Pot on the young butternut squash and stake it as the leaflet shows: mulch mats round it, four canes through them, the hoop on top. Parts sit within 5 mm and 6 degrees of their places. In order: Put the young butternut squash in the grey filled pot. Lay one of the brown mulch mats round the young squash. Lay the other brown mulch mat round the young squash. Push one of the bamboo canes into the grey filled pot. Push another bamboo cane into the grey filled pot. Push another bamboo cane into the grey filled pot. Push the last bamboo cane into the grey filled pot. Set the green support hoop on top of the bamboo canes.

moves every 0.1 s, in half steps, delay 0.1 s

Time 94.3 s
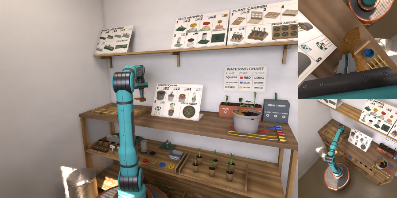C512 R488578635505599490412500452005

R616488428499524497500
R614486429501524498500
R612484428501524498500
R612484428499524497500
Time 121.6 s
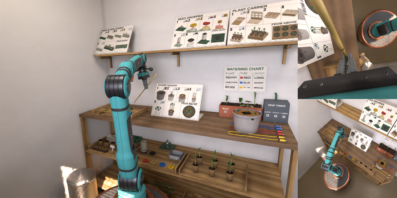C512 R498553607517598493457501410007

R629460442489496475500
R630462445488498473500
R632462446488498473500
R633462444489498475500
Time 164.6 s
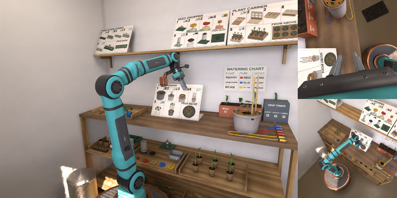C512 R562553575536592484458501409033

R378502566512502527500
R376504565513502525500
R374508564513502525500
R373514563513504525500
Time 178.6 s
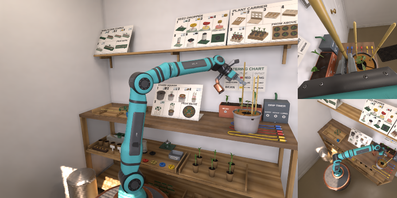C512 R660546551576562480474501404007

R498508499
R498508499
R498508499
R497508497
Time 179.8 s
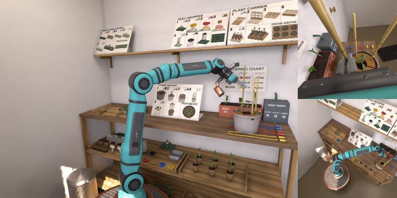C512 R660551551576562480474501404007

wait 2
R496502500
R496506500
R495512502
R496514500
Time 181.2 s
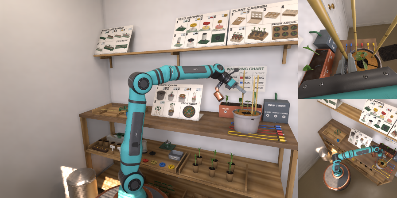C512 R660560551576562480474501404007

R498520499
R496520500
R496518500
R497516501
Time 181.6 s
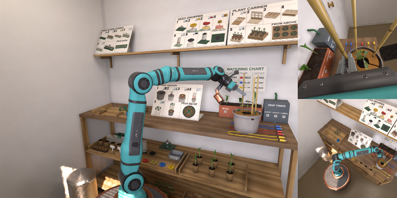C512 R660564551576562480474501404007

R498512499
R498510499
hold
hold
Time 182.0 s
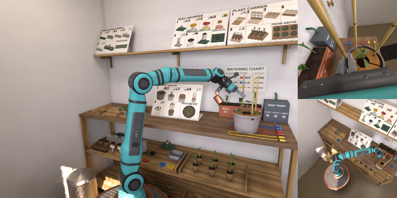C512 R660566552576562480474500404007

hold
R496502498
R496504498
hold
hold
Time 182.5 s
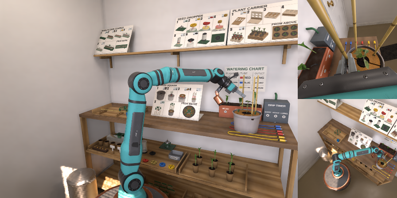C512 R660566551576561480474501404007

hold
R498506499500500500525
hold
hold
hold
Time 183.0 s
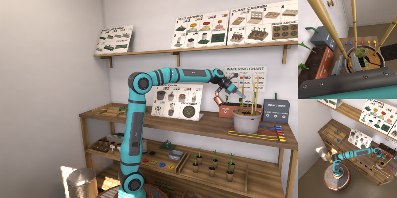C512 R660568552576561480474501404032

R496494498
hold
hold
hold
R483482503
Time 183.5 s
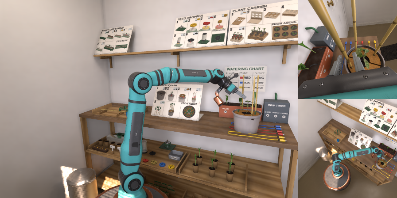C512 R660567551576561480474501404032

R465468508
R442452517501500503500
R424446523501502503500
R407446526502502505500
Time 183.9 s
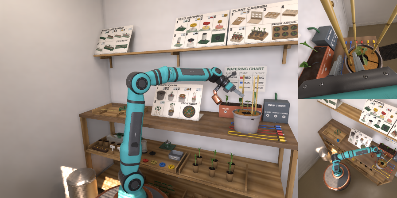C512 R656564553576562480474501404032

R391450527503504508500
R378456526503504512500
R371464527504506515500
R369472528503506517500
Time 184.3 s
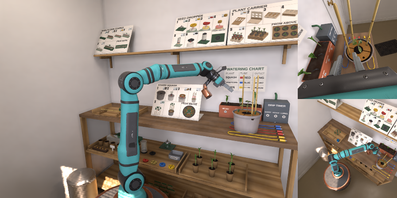C512 R638555558573565479472501404032

R368474530505508518500
R363478535506508520500
R361478540508508521500
R361486545509506524500
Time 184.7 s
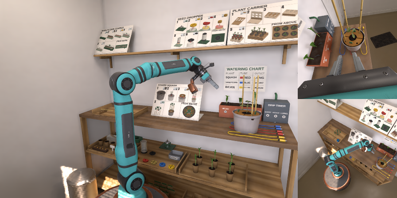C512 R616551563565573478468500405032

R365494551510506526500
R368500554512506527500
R367504556512506527500
R368504554512506527500
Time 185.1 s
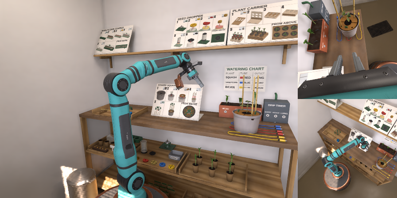C512 R592549572553582480464501407032

R366502553512504527500
R367502556511504529500
R367502561511506529500
R363504561511506529500
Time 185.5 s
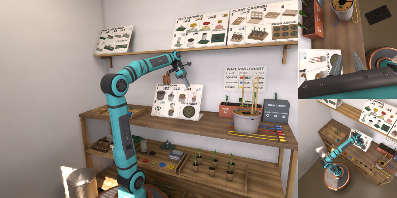C512 R569550581540590485461501408032

R360502557512506527500
R360502553512504527500
R362504552514506528500
R369512557514504528500
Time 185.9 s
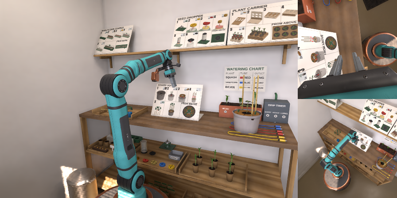C512 R545550591524596489458501409032

R373522561514504528500
R379530564514502528500
R381536565514504528500
R382538567514504528500
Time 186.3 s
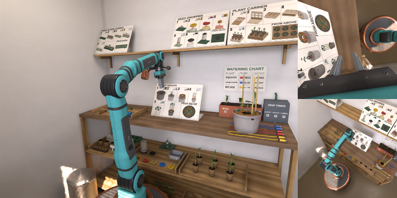C512 R523553602509600496456501410032

R381540569515502529500
R383544570515502529500
R384548568515502529500
R384546568515502529500
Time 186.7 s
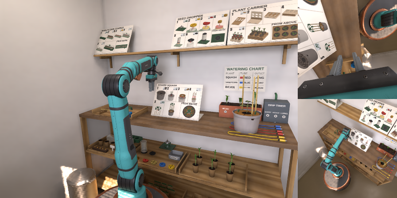C512 R503560613493600504454500411032

R386544567515502529500
R384542566515502529500
R384542566516502527500
R381542569516502527500
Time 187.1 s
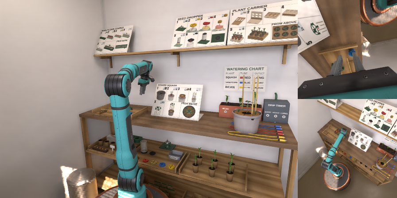C512 R483568625477597512453500412032

R381542569516502527500
R383544570514502526500
R385546569514502526500
R387550570513502524500
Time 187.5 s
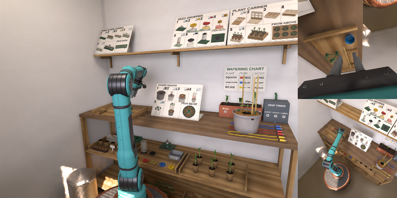C512 R463576637463591520452500412032

R392556569511502520500
R396558569510502518500
R402562572507500514500
R404560575506500511500
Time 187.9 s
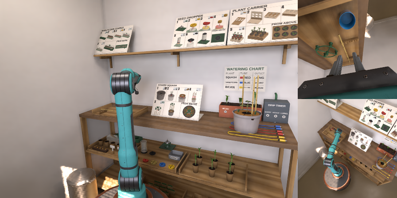C512 R444585649453584526451500413032

R406560576505500509500
R412558572506500507500
R423554564506500507500
R438546553
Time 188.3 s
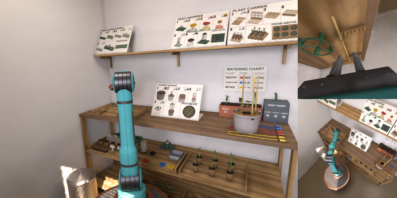C512 R427596662449581528451499413032

R452536542504502506500
R471520524
R487510509
hold
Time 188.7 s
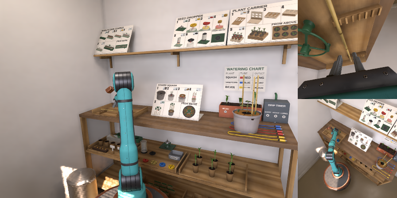C512 R418603670446579530451500413032

hold
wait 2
R501496498
R503496497
hold
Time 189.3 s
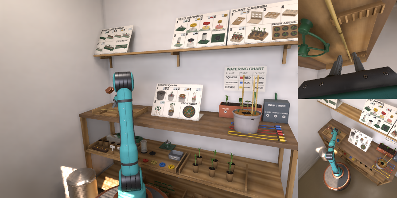C512 R417604671446579530451500413032

hold
hold
hold
R501502498500500500495
R501510498500498500487
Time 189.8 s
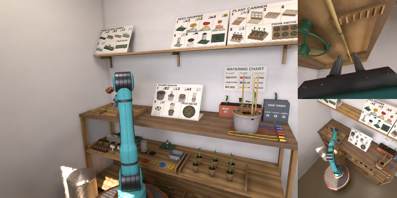C512 R418604671446579530451500413032

R500518500
R500526500
R498530499
R497536497
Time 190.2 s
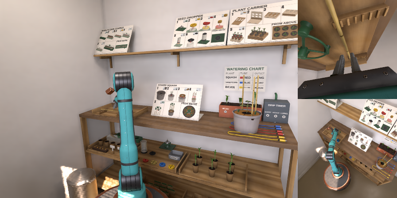C512 R418607671446579530452500413019

R497534497
R497530497
R499522497
R500518496501500498500
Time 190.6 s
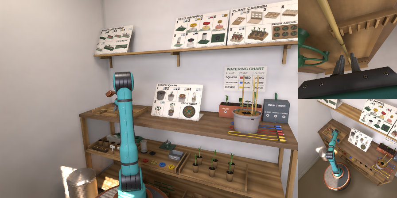C512 R417613671446579530452500413019

hold
hold
R501498498
hold
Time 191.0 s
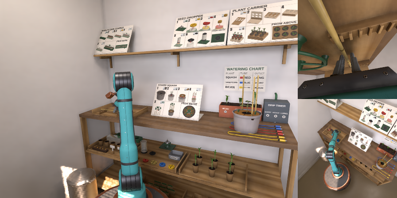C512 R417616671447579530452500413019

hold
R501496498500500500481
hold
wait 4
R499476497
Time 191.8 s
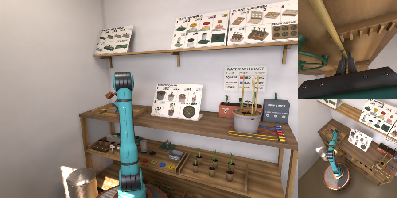C512 R417616671447579530452500413007

R499456497
R509430491499500497500
R522420481498498495500
R540408465494498489500
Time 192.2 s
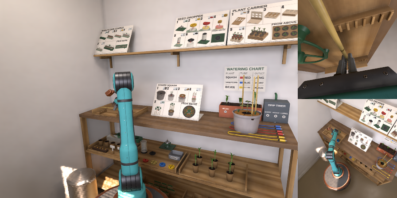C512 R417608670447580529452500413007

R555406450492498483500
R574412435488498477500
R587422425487498475500
R596430423485496471500
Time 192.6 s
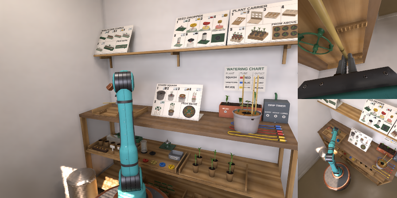C512 R427593662455586525453501412007

R600432425485496471500
R596432425484496468500
R594432419484498468500
R593432417484498468500
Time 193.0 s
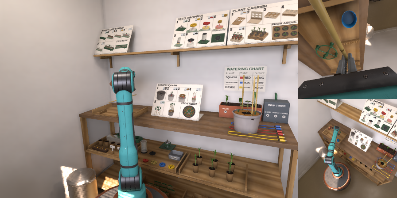C512 R444581649470594516455501411007

R598432415483498470500
R602432416485496471500
R602434416485496471500
R601438418485496469500
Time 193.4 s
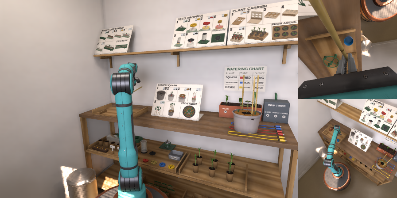C512 R461570635487599507457501410007

R602442421485498469500
R607450423486498472500
R614454427488496473500
R622462430488496473500
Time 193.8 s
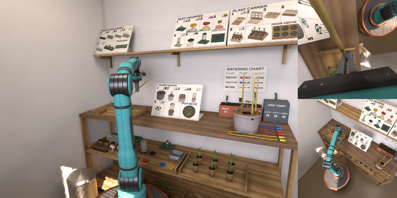C512 R479560621503600500458501409007

R625466432488496473500
R625470433490496474500
R622472434489496475500
R623474433490496474500
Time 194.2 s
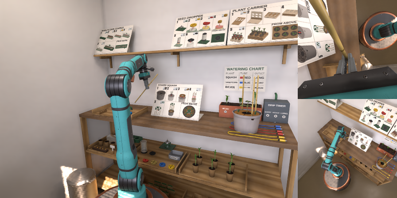C512 R500555610518598494461502408007

R626474430490498474500
R628474431490496474500
R625472433490496474500
R625470438490496474500
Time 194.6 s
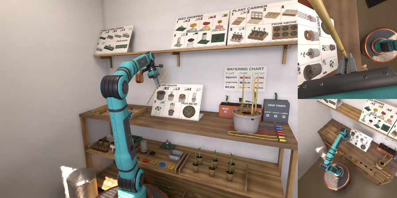C512 R522550598532594489463502407007

R624468440490496474500
R623468437490496474500
R619468435490496474500
R619470431490496474500
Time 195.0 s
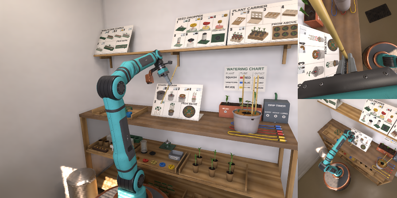C512 R544545588546588485465502406007

R623470433490496474500
R626472434490496474500
R627474437490496474500
R625472438490496474500
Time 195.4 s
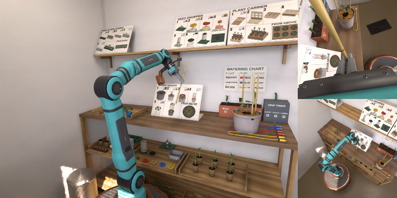C512 R565540576559579482468502405007

R623468437490496474500
R621466436489496475500
R621468436490498478500
R621478436493498481500
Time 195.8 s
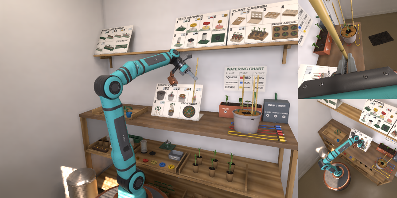C512 R586535565570569479470501405007

R621490436494498484500
R619498435
R619502435
R622508439499500497500
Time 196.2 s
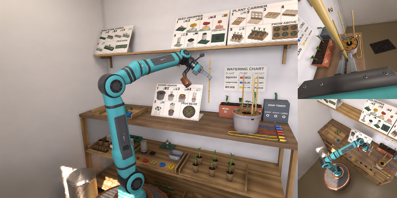C512 R607533555575562477471500404007

R625514442
R621526447
R613534448
R602538454
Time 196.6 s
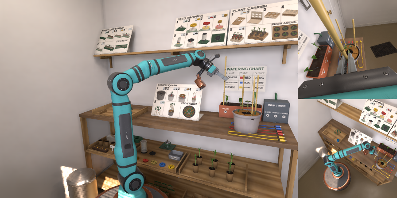C512 R629536545575562477470500404007

R589536459
R570538466
R549536474
R526526486
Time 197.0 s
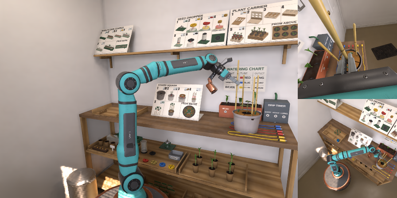C512 R644543538575562477471500404007

R510512493
hold
hold
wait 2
R496496500
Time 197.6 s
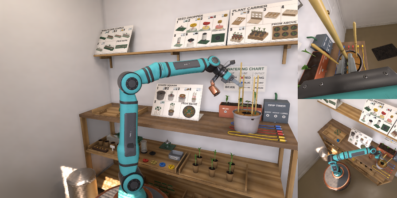C512 R647546537575562477471500404007

R494498499
hold
hold
R496496500
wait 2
